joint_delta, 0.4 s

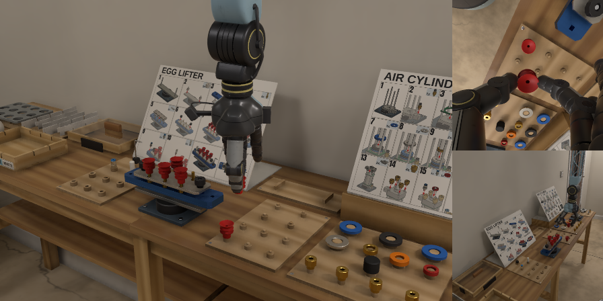R joints 27 65 2 113 -25 -1 -25, 551 -224 947, 5 2 -100, 91 40 5, 25, tips 0 -25 175, 30 98 175, 0 23 177, -30 105 172. Torso joints 874. Base. Camera -279 -722 1381, 79 50 -36, 53 -85 -1

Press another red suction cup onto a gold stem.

R430472506518513518513485t500510497i500500500m500484495r500504497 B500500500
